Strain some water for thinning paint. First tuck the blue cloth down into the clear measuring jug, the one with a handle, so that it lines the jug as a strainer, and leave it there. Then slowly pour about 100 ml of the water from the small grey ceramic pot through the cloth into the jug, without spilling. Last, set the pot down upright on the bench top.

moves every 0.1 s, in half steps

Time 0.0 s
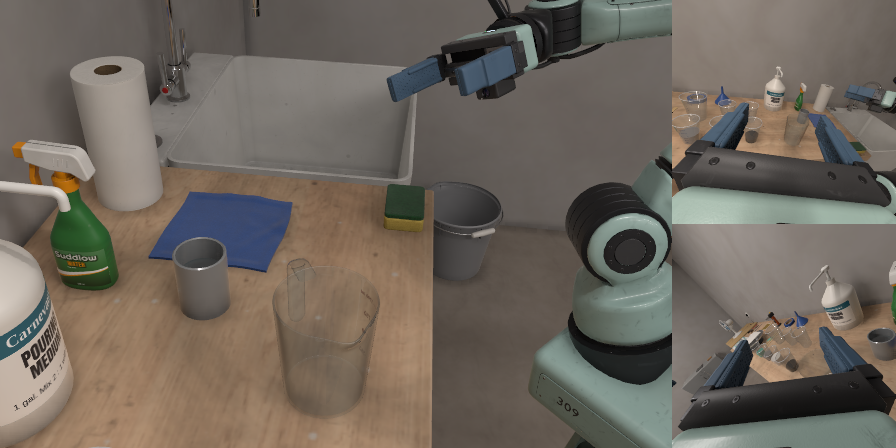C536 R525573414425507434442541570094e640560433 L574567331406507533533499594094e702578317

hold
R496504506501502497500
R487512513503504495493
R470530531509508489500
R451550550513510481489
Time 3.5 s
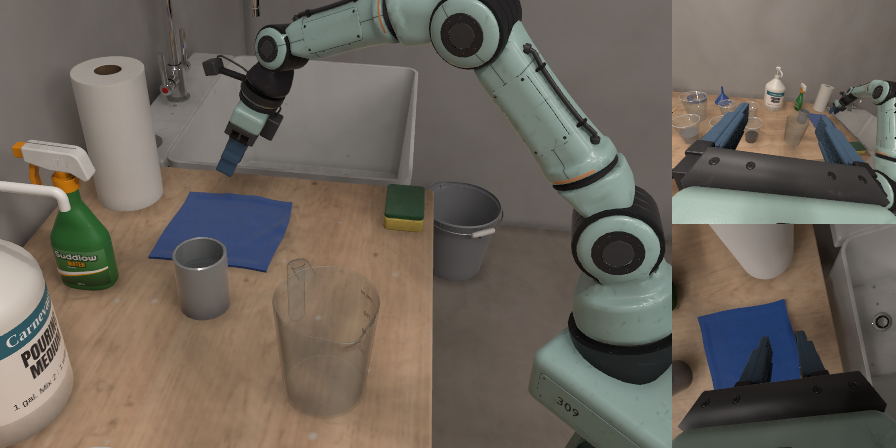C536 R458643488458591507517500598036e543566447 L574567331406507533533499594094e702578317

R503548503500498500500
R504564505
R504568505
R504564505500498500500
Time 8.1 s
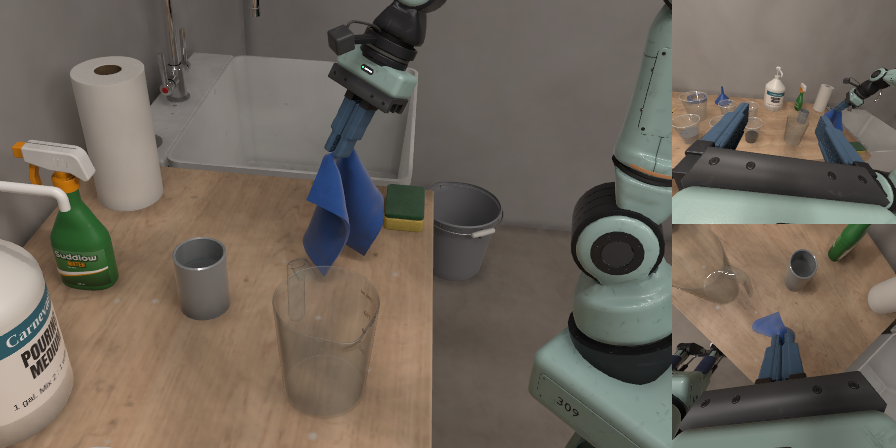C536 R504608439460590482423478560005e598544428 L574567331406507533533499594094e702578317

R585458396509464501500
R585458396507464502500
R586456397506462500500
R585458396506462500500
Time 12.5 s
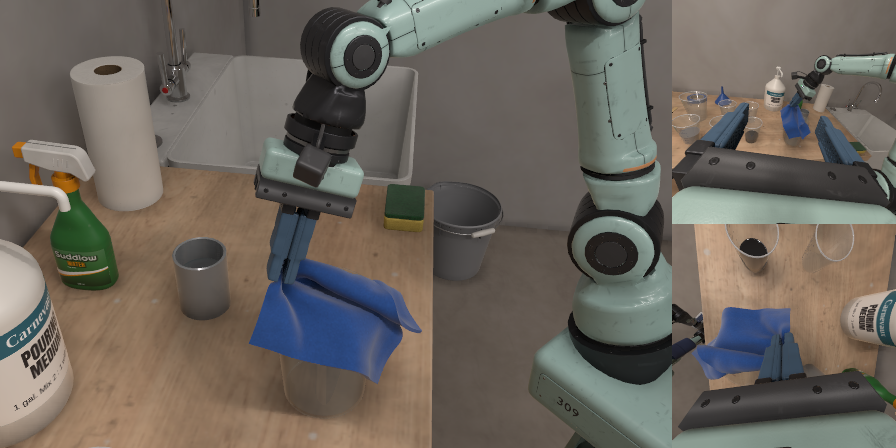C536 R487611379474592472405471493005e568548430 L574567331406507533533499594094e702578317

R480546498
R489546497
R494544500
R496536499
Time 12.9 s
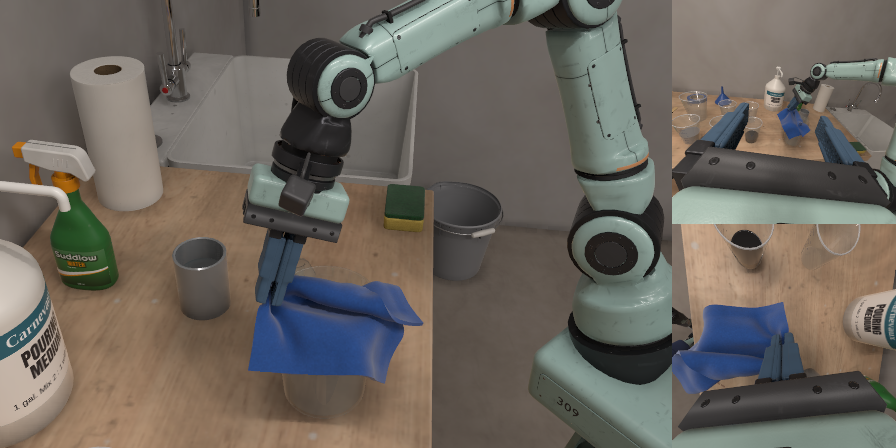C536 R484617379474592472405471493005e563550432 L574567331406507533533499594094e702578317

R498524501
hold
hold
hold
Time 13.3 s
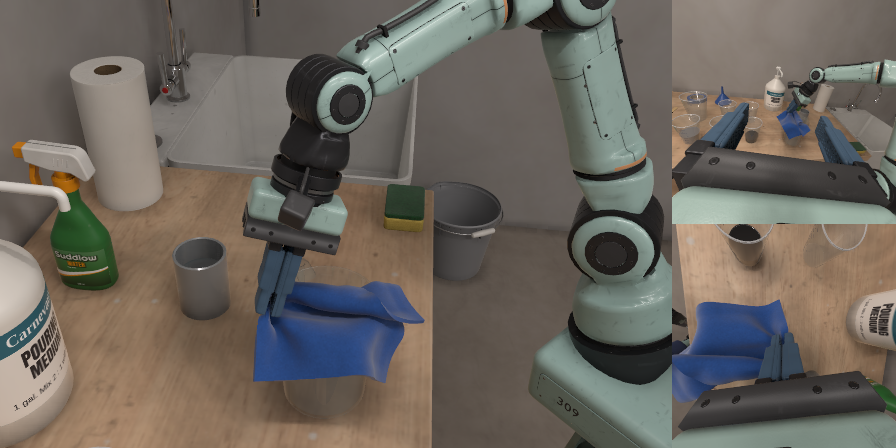C536 R484621379474592472405471493005e562551433 L574567331406507533533499594094e702578317

hold
R497492499
R496482499
R491462499
R489444499
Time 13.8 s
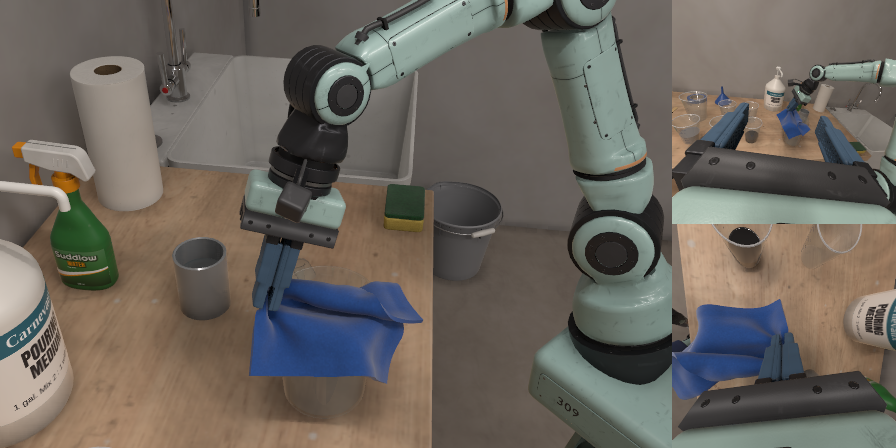C536 R483618379474592472405471493005e562551433 L574567331406507533533499594094e702578317

R485424499
R480410498
R476404497
R470402498501500502500
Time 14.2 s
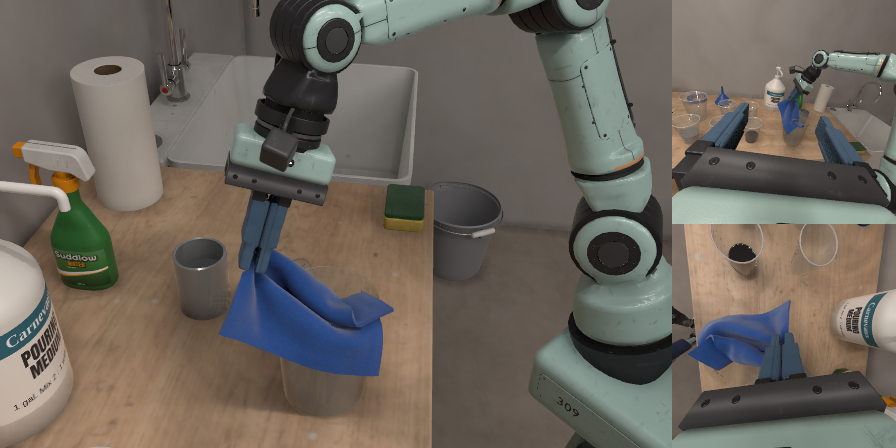C536 R480604379474592472405471493005e561552433 L574567331406507533533499594094e702578317

R463404496499498504500
R456406494498500507500e437534508
R448410494498500507500
R443414494497500509500
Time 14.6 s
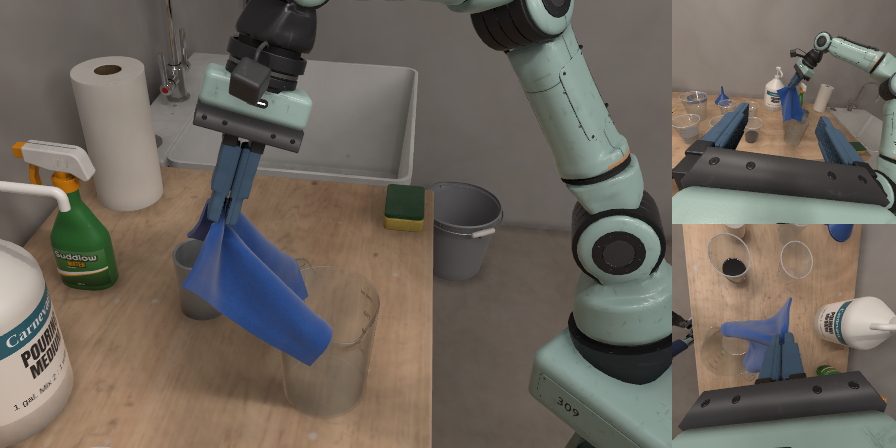C536 R474591378471591471406468493005e552556434 L574567331406507533533499594094e702578317

R444422496497500509500
R449432494
R461448496498500507500
R473464496
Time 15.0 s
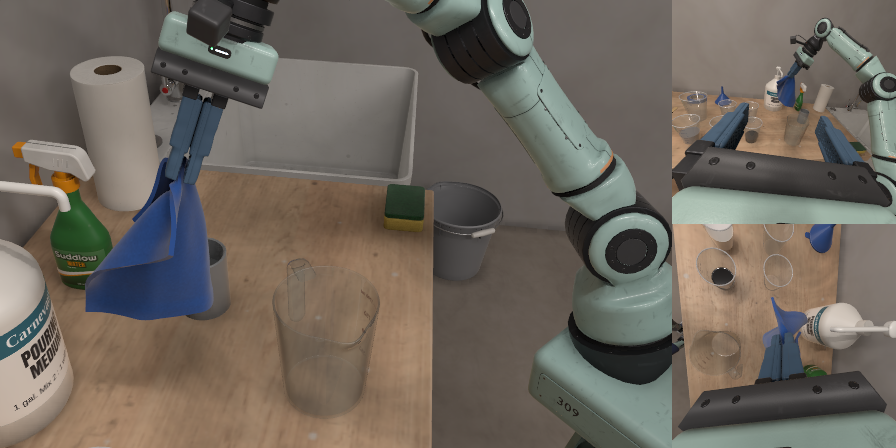C536 R466579377467589469407464493005e541563429 L574567331406507533533499594094e702578317

R485482499
R493490498
hold
hold
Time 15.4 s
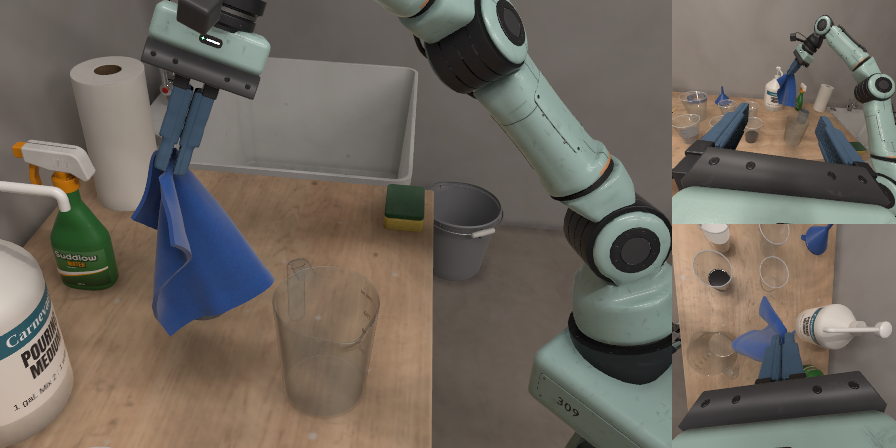C536 R464577377467589469407463493005e539565426 L574567331406507533533499594094e702578317

hold
hold
hold
hold
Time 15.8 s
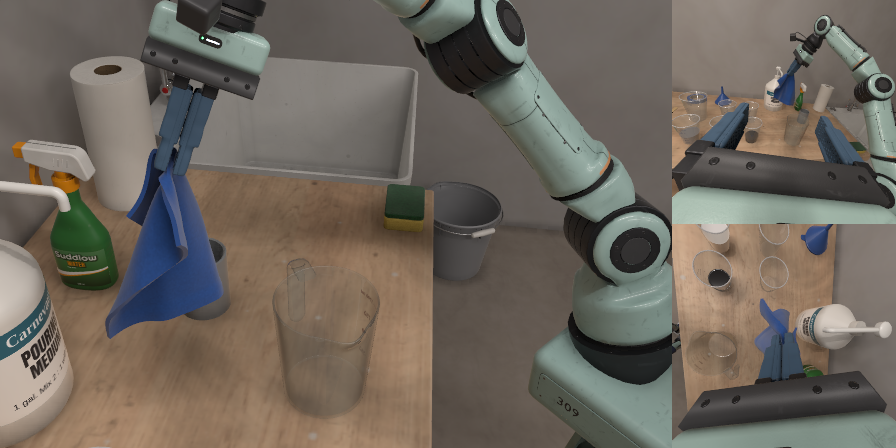C536 R464577377466589469407463493005e539565426 L574567331406507533533499594094e702578317

hold
hold
hold
hold
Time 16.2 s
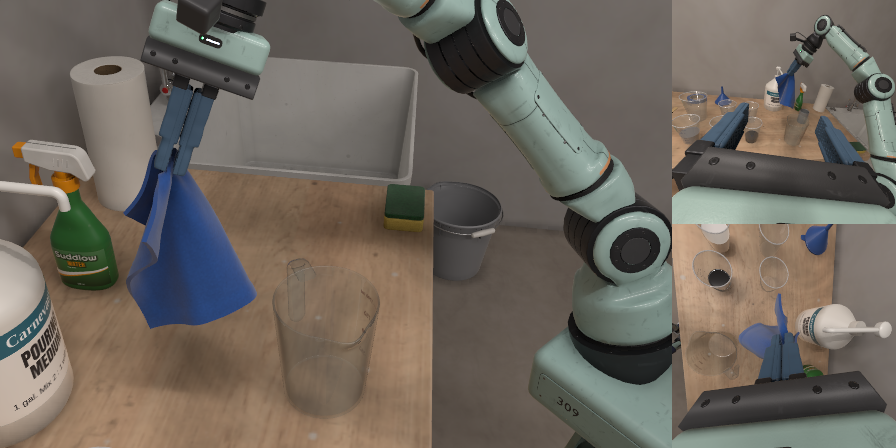C536 R464577377466589469407463493005e539565426 L574567331406507533533499594094e702578317

hold
hold
hold
hold
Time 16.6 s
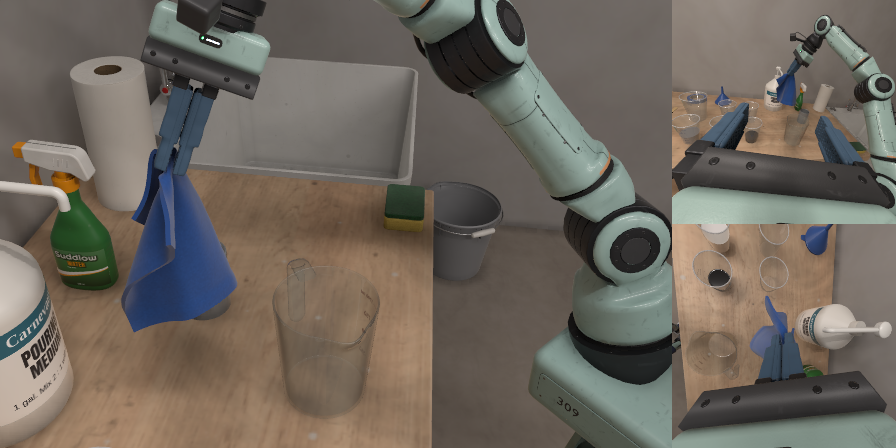C536 R464577377466589469407463493005e539565426 L574567331406507533533499594094e702578317

hold
hold
hold
hold
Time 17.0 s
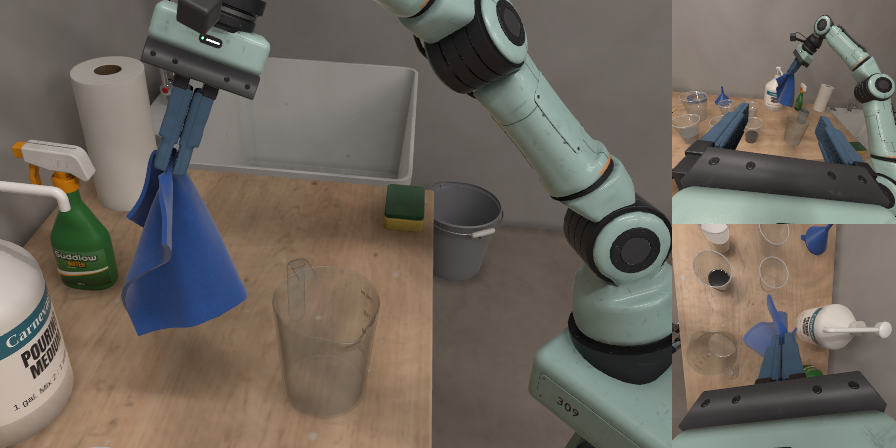C536 R464577377466589469407463493005e539565426 L574567331406507533533499594094e702578317

hold
hold
hold
hold
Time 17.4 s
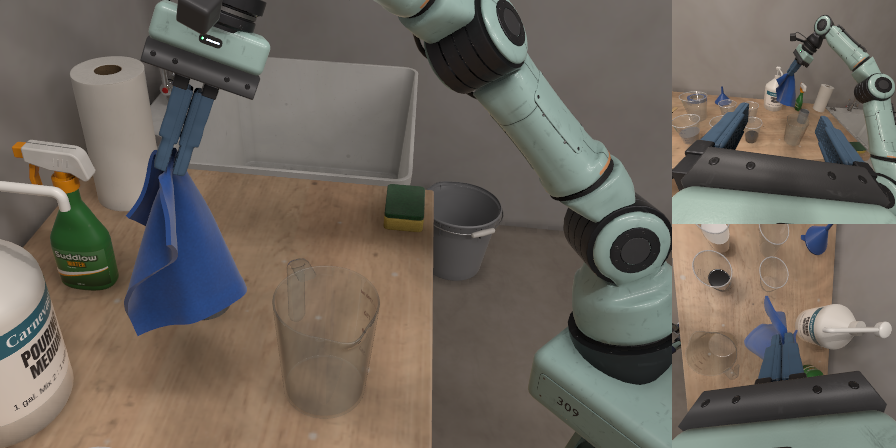C536 R464577377466589469407463493005e539565426 L574567331406507533533499594094e702578317

hold
hold
hold
hold
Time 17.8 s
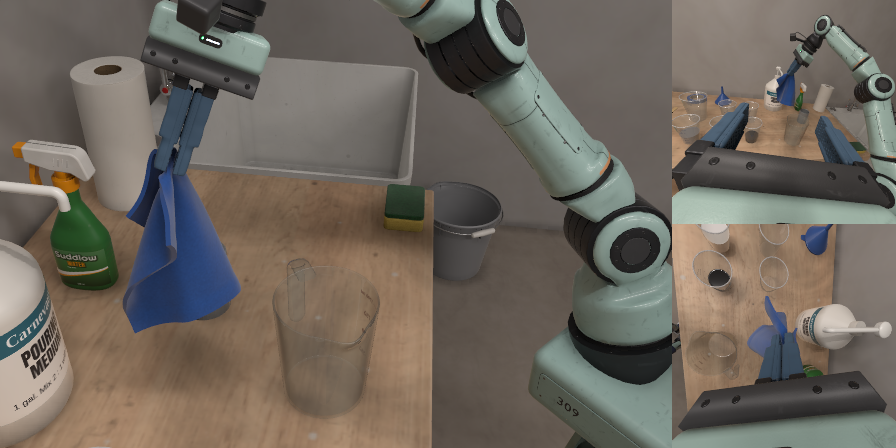C536 R464577377466589469407463493005e539565426 L574567331406507533533499594094e702578317

hold
hold
hold
hold
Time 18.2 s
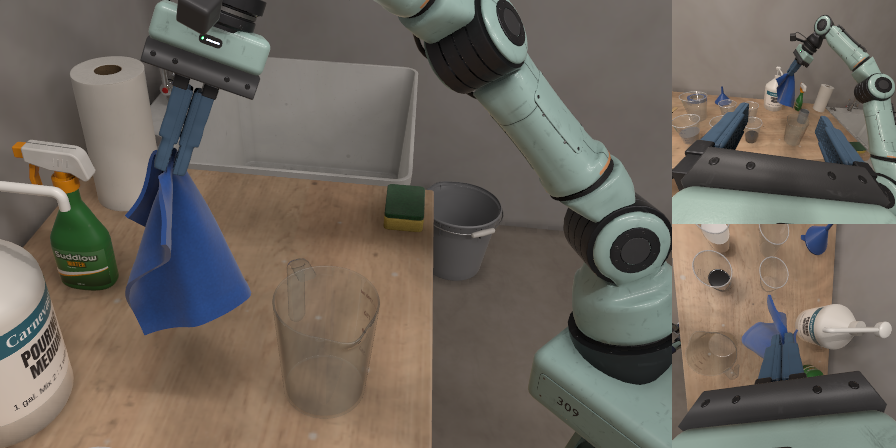C536 R464577377466589469407463493005e539565426 L574567331406507533533499594094e702578317

hold
hold
hold
hold
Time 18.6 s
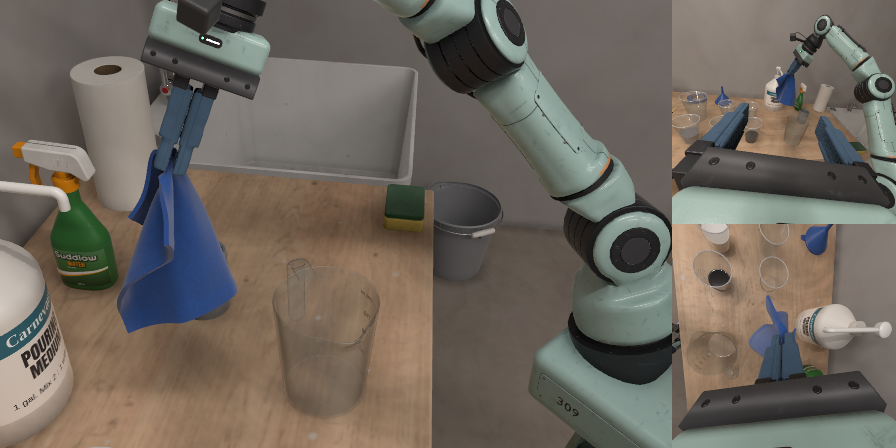C536 R464577377466589469407463493005e539565426 L574567331406507533533499594094e702578317

hold
hold
hold
hold
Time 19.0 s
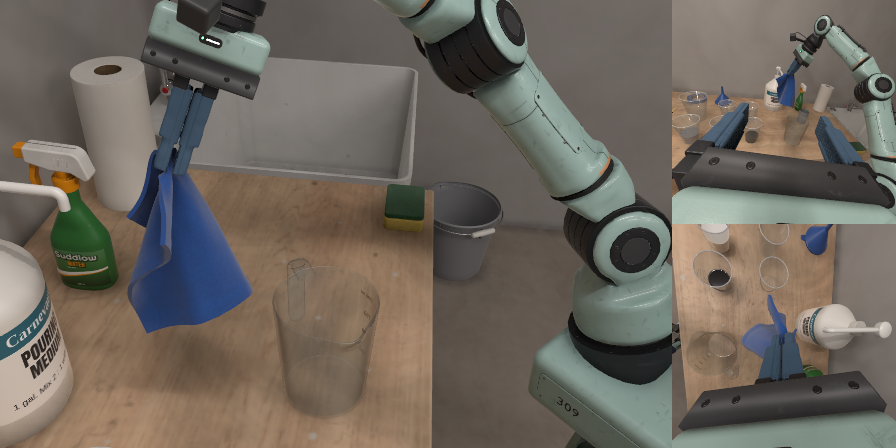C536 R464577377466589469407463493005e539565426 L574567331406507533533499594094e702578317

hold
hold
hold
hold
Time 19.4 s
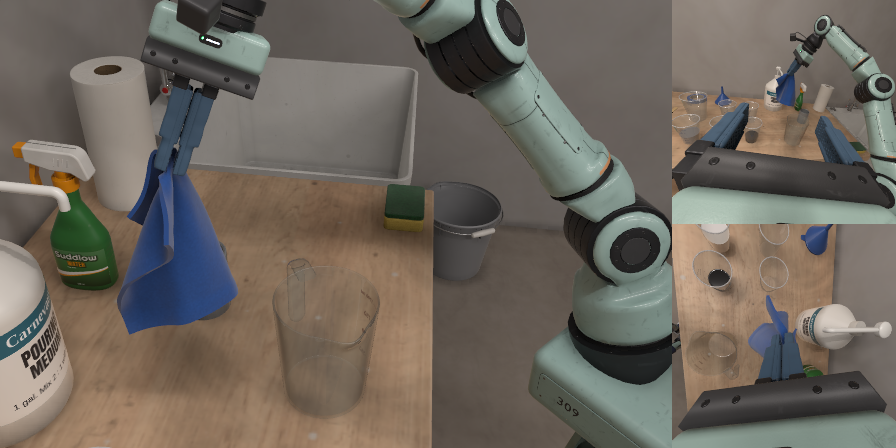C536 R464577377466589469407463493005e539565426 L574567331406507533533499594094e702578317

hold
hold
hold
hold
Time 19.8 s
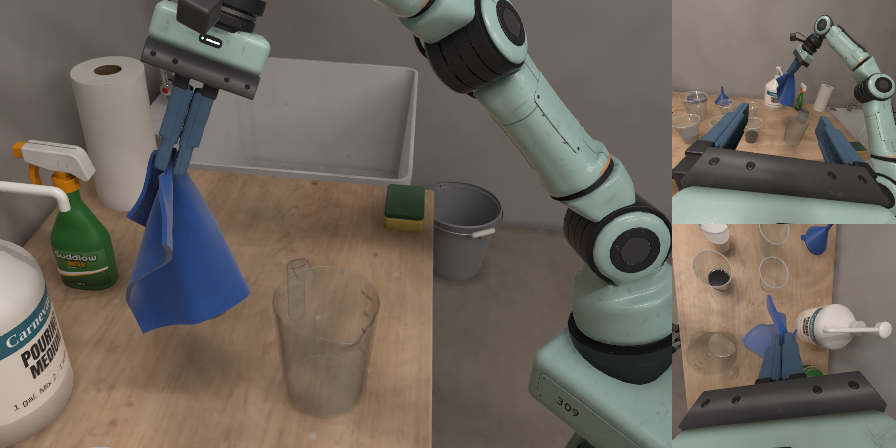C536 R464577377466589469407463493005e539565426 L574567331406507533533499594094e702578317

hold
hold
hold
hold
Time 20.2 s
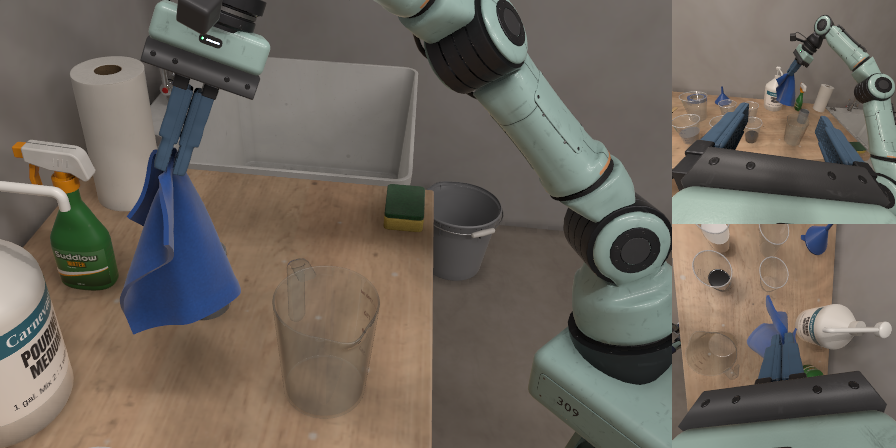C536 R464577377466589469407463493005e539565426 L574567331406507533533499594094e702578317

hold
hold
hold
hold
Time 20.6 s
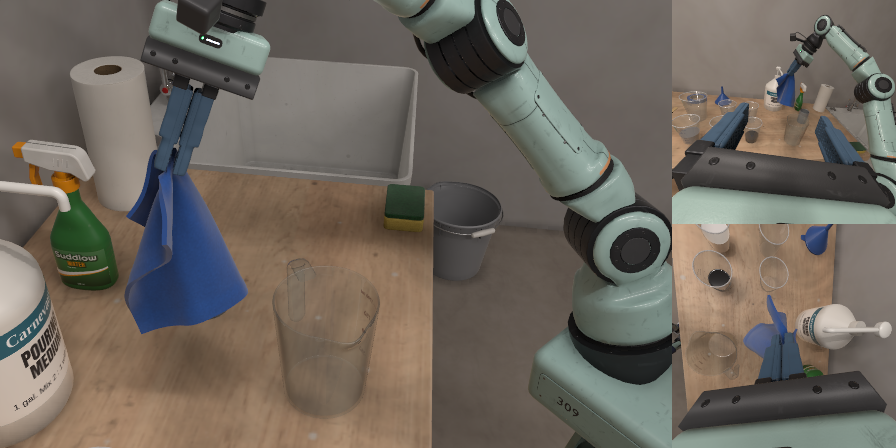C536 R464577377466589469407463493005e539565426 L574567331406507533533499594094e702578317

hold
hold
hold
hold
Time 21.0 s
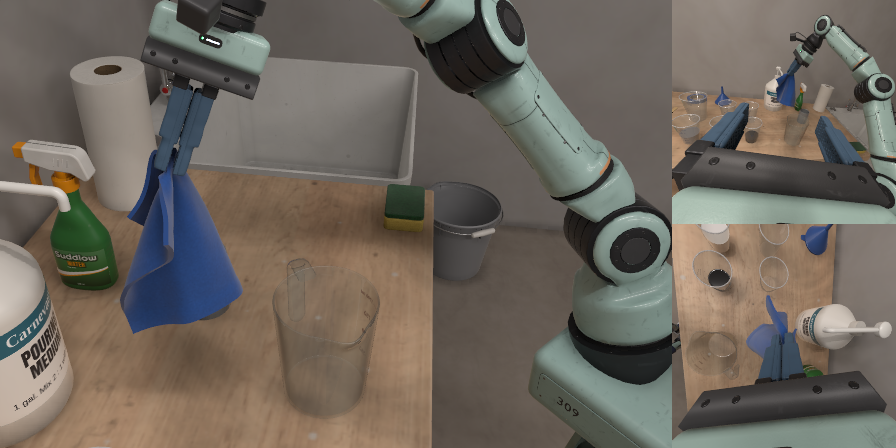C536 R464577377466589469407463493005e539565426 L574567331406507533533499594094e702578317

hold
hold
hold
hold
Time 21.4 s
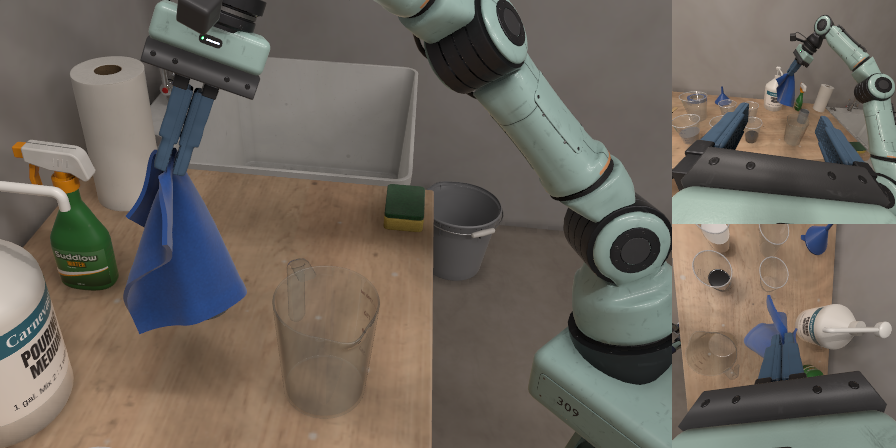C536 R464577377466589469407463493005e539565426 L574567331406507533533499594094e702578317

hold
hold
hold
hold
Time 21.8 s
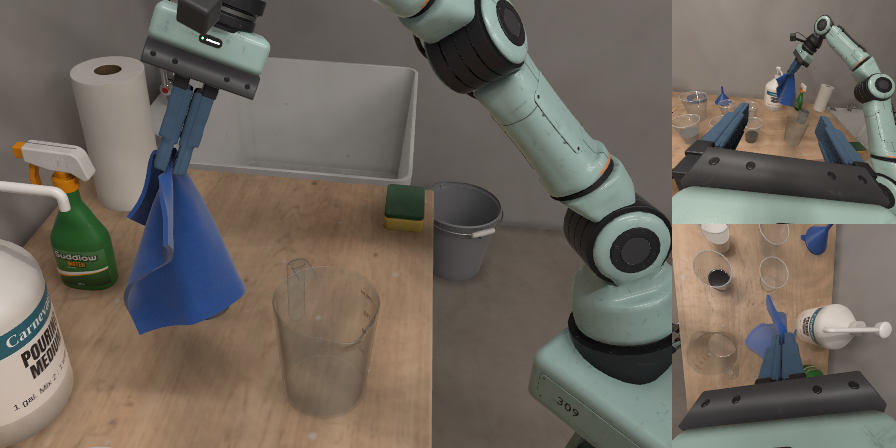C536 R464577377466589469407463493005e539565426 L574567331406507533533499594094e702578317

hold
hold
hold
hold
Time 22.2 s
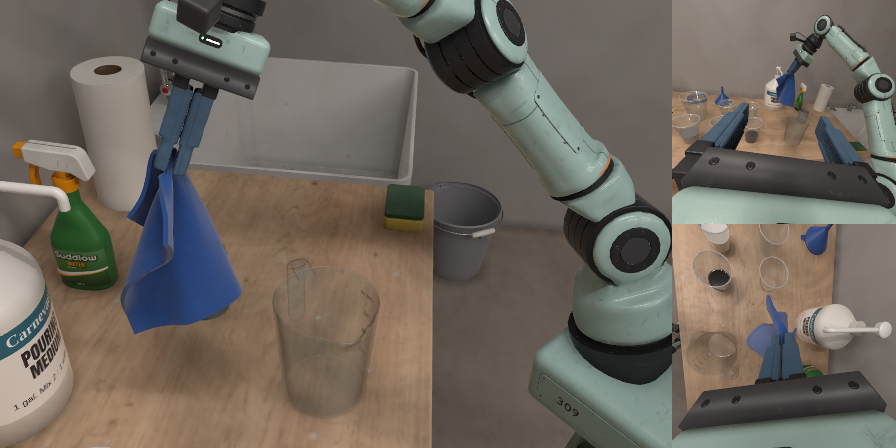C536 R464577377466589469407463493005e539565426 L574567331406507533533499594094e702578317

hold
hold
hold
hold
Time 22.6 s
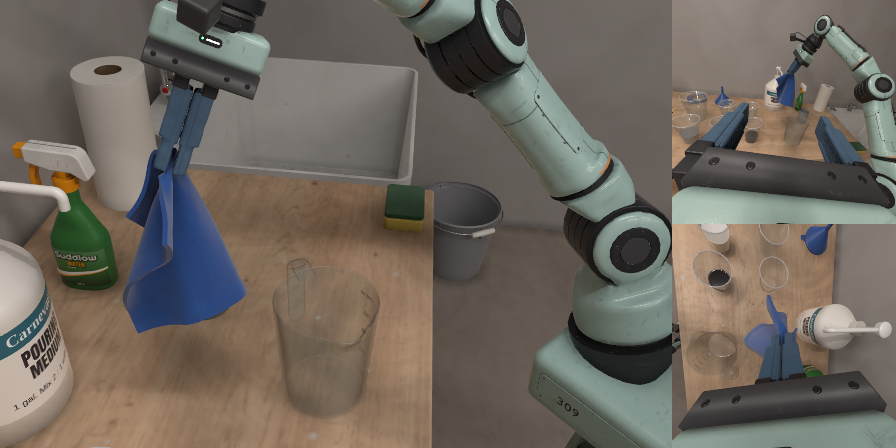C536 R464577377466589469407463493005e539565426 L574567331406507533533499594094e702578317

hold
hold
hold
hold
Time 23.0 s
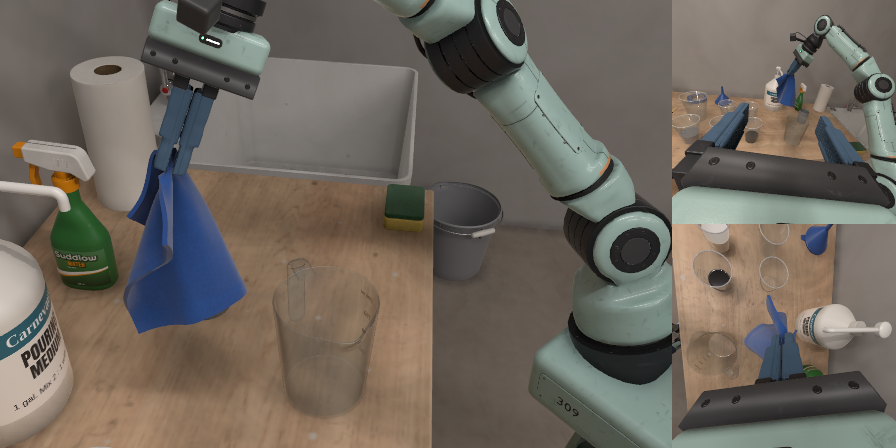C536 R464577377466589469407463493005e539565426 L574567331406507533533499594094e702578317

hold
hold
hold
hold
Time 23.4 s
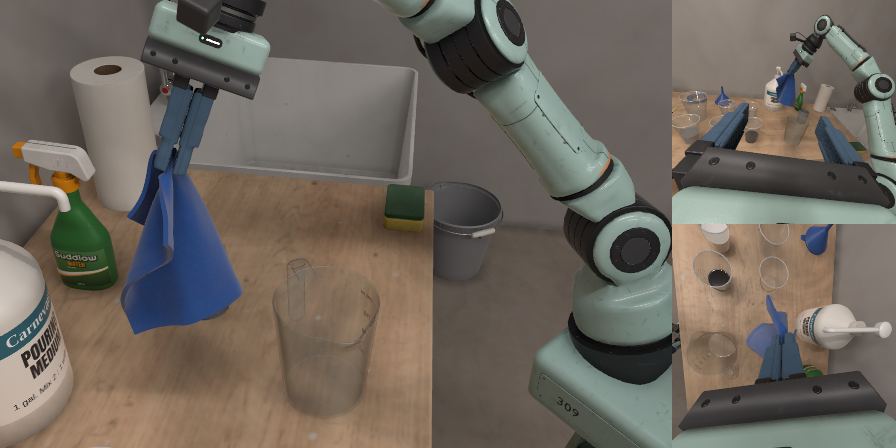C536 R464577377466589469407463493005e539565426 L574567331406507533533499594094e702578317

hold
hold
hold
hold
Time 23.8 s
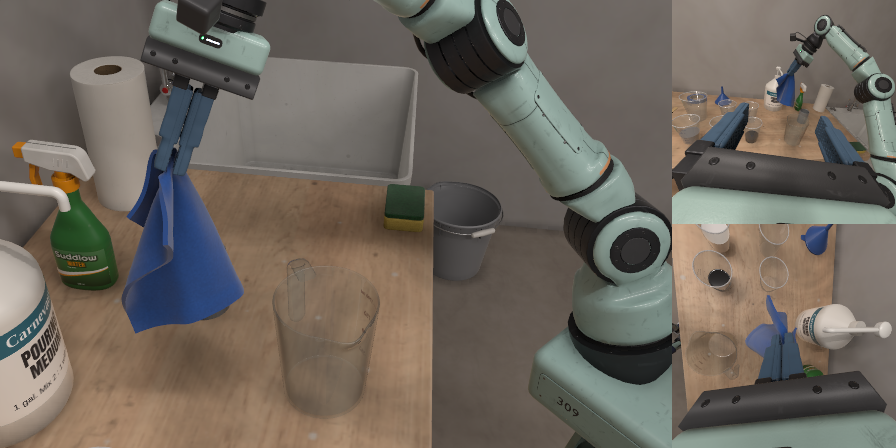C536 R464577377466589469407463493005e539565426 L574567331406507533533499594094e702578317

hold
hold
hold
hold
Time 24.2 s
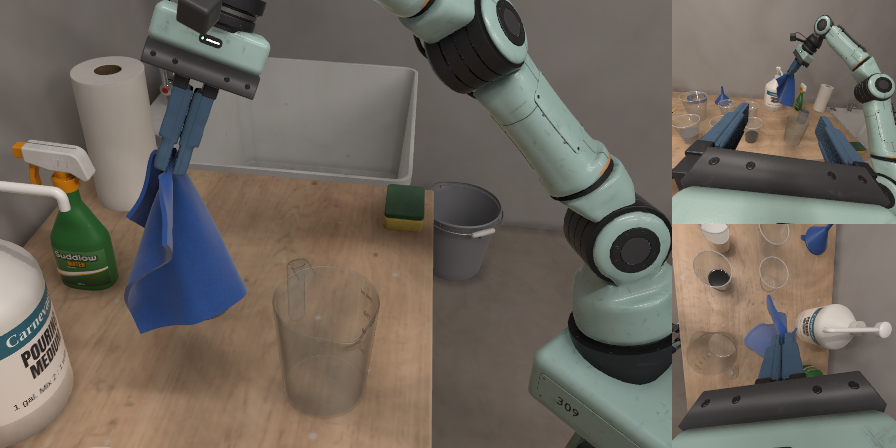C536 R464577377466589469407463493005e539565426 L574567331406507533533499594094e702578317

hold
hold
hold
hold
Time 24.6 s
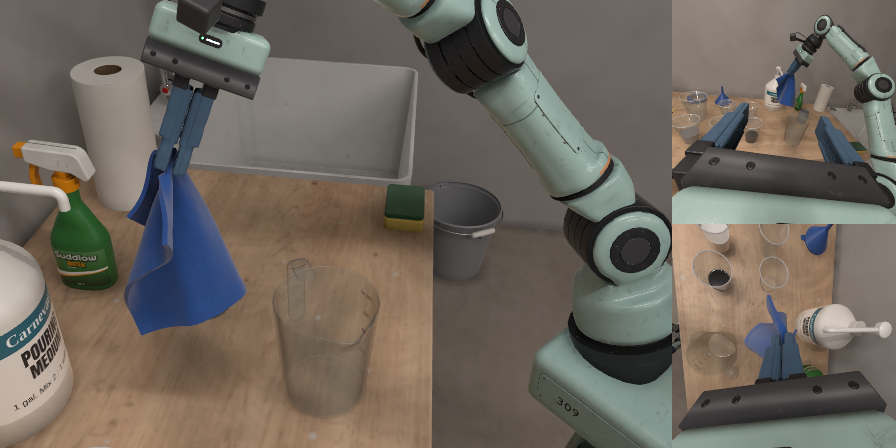C536 R464577377466589469407463493005e539565426 L574567331406507533533499594094e702578317

hold
hold
hold
hold
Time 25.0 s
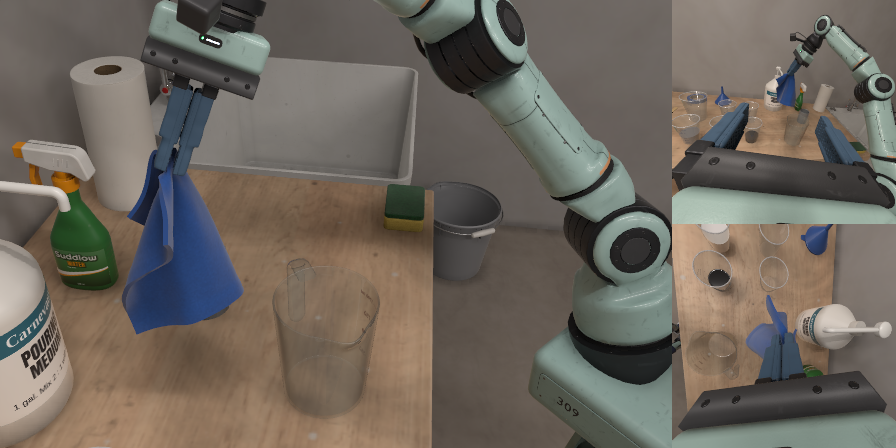C536 R464577377466589469407463493005e539565426 L574567331406507533533499594094e702578317

hold
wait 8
R501510502
R501522504501500497500
R500544506503500495500
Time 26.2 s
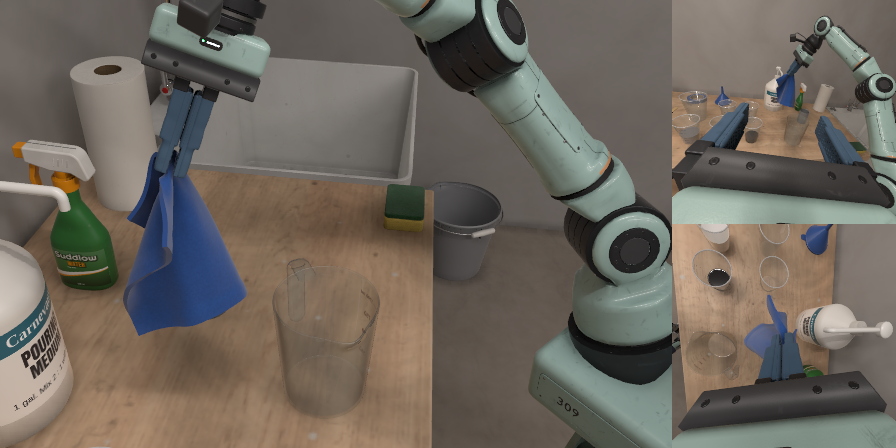C536 R464578377466589469407463493005e540564427 L574567331406507533533499594094e702578317

R501562508503500491500
R504576511503500491500
R513582513503500491500
R528580514501500491500
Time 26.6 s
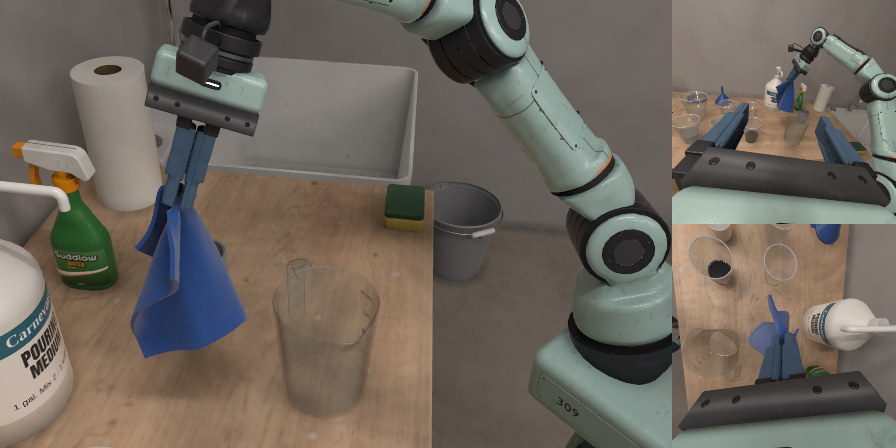C536 R465589378471591471406467492005e541564431 L574567331406507533533499594094e702578317

R542574513502500493500e548470537
R556562511
R566552509
R575542509
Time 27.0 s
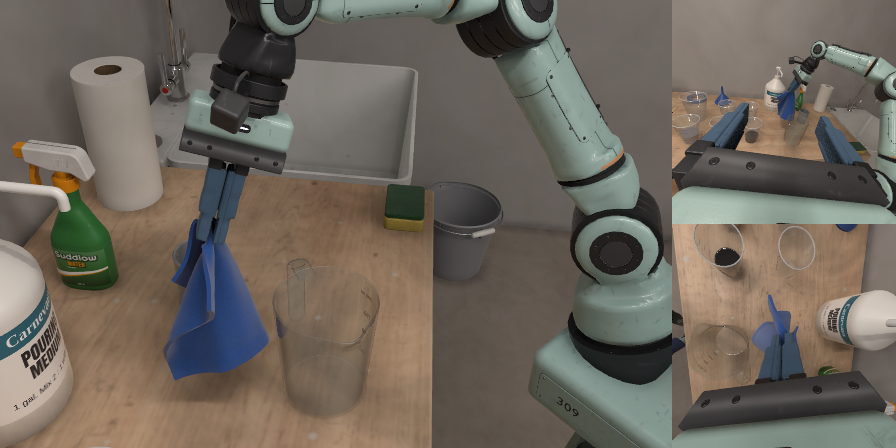C536 R472599380473592472405470492005e550558436 L574567331406507533533499594094e702578317

R578534508
R579528509
R577522510
R577516510
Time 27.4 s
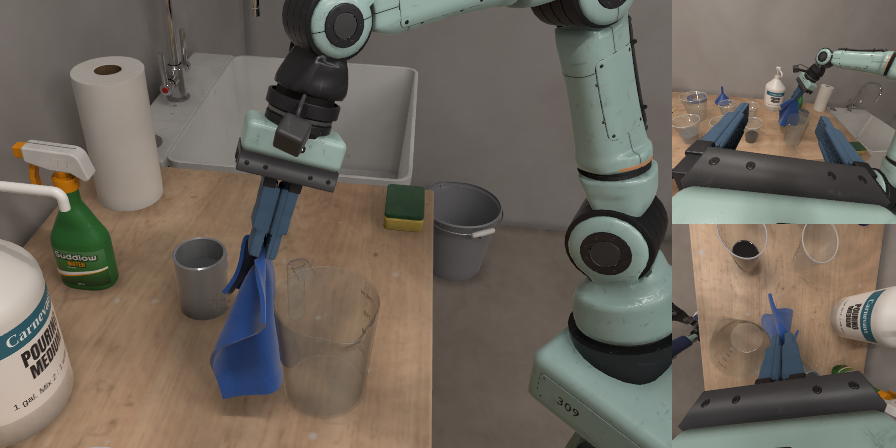C536 R484604382473592472405470492005e568548429 L574567331406507533533499594094e702578317

R577512510
R579508509
R579506509499500498500
R579506509
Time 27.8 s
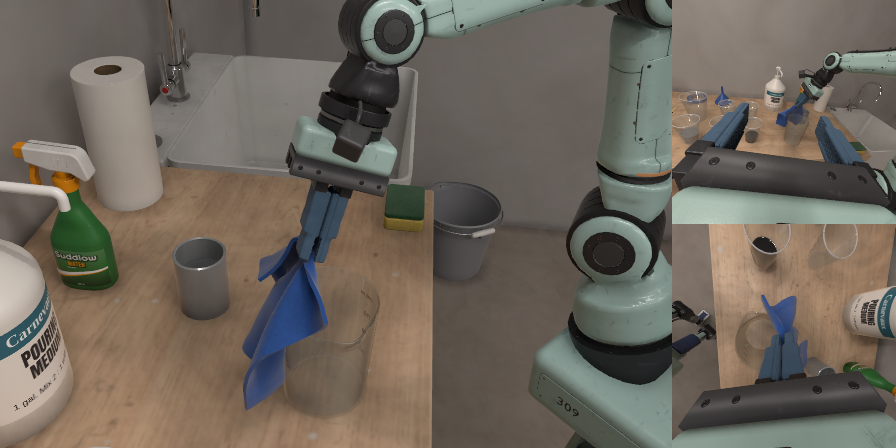C536 R497606383473592472405470492005e583545423 L574567331406507533533499594094e702578317

R578508508
R574512507
R570518506
R559526508
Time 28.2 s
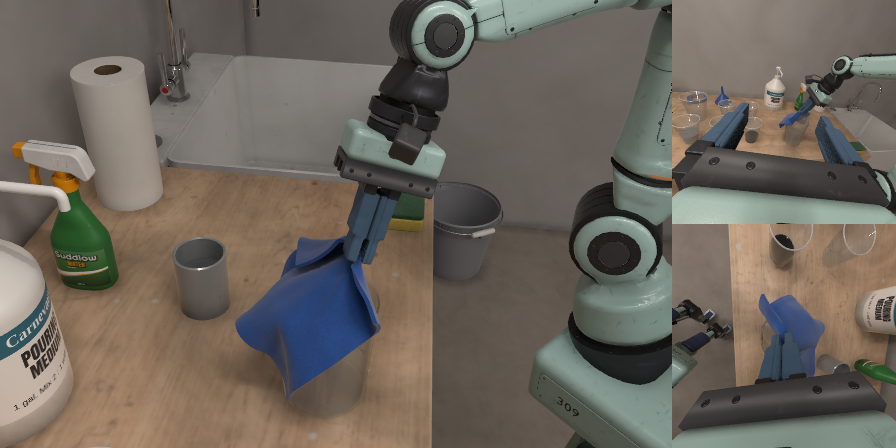C536 R509608384474592472405470492005e596544421 L574567331406507533533499594094e702578317

R551532506
R540538506
R533542504
R522546503
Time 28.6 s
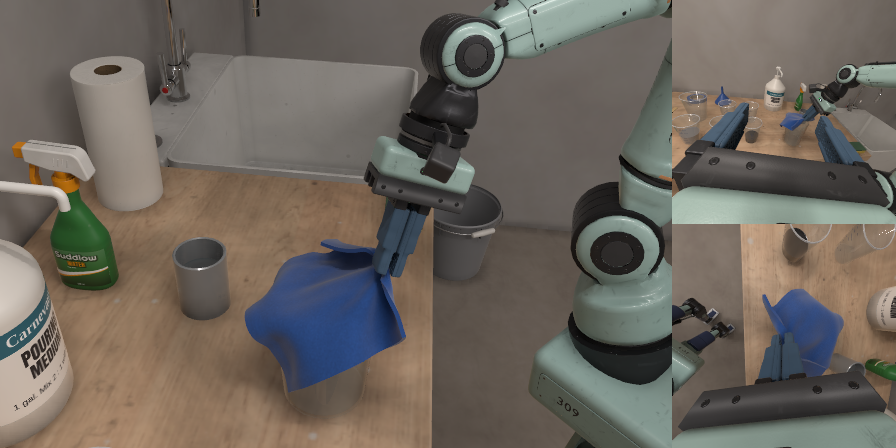C536 R516613385474592472405470492005e602544421 L574567331406507533533499594094e702578317

R516546503
R509542501
R506534500
R504522499
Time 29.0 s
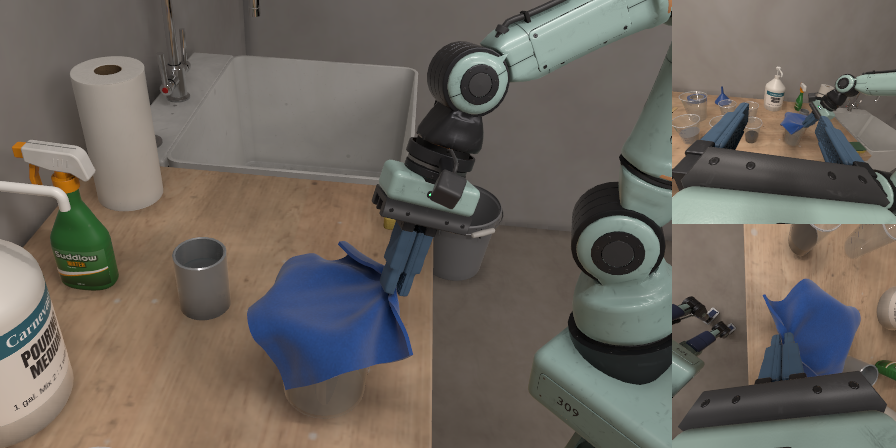C536 R518620386474592472405471492005e602544422 L574567331406507533533499594094e702578317

hold
R502504499
hold
hold
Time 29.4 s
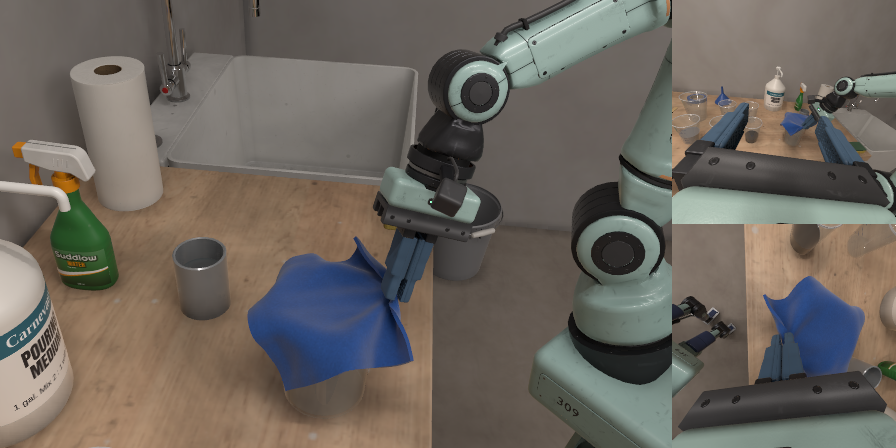C536 R518621386474592472405471492005e602544422 L574567331406507533533499594094e702578317

hold
hold
hold
hold
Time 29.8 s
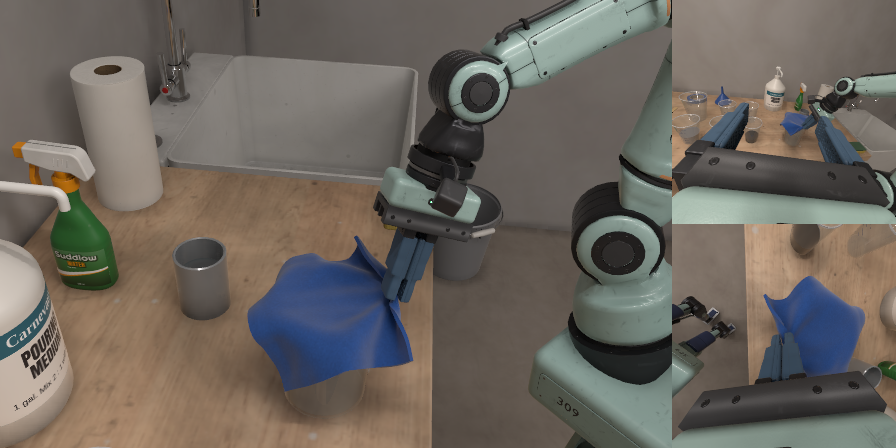C536 R518621386474592472405471492005e602544422 L574567331406507533533499594094e702578317

hold
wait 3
R500500500500500500517
hold
hold
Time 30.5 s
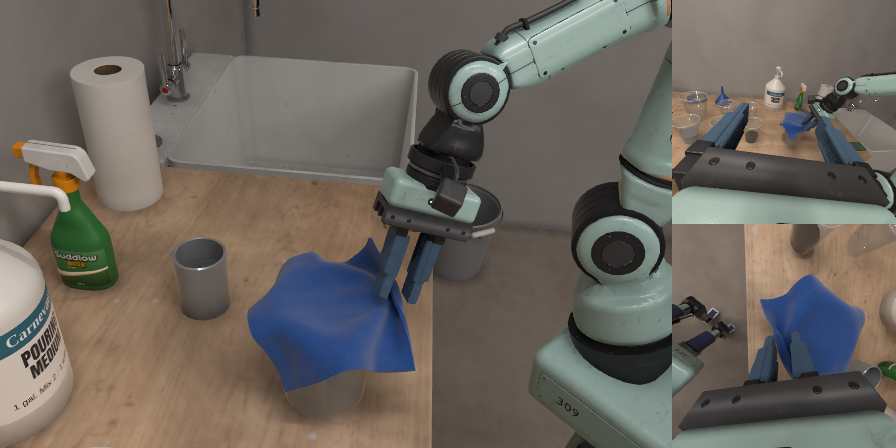C536 R518621386474592472405471492022e602544422 L574567331406507533533499594094e702578317

hold
R500494500502500499500
R500480500503500497500
R494466502506500494506
